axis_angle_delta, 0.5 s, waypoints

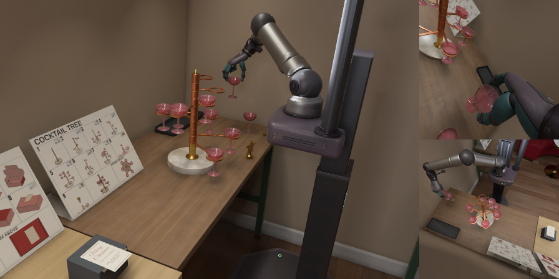R 494 -426 301, 0 0 -100, 80 60 0, 66, tips 17 6 125, 24 87 125, 6 87 126, -10 43 56, -22 42 51. Base. Camera -151 1326 775, 37 -84 -41, -90 -42 6

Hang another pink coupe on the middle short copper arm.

position: -2.6 7.2 5.9; rotation: 0.04 0.04 1.00 6.5; gripper: 5.1; thumb: 0.0 1.2 0.0; index: 0.0 -0.6 0.0; middle: 0.0 -0.6 -0.1; ring: 0.0 0.0 0.0; little: 0.0 0.0 0.0
base: 0.0 0.0 0.0
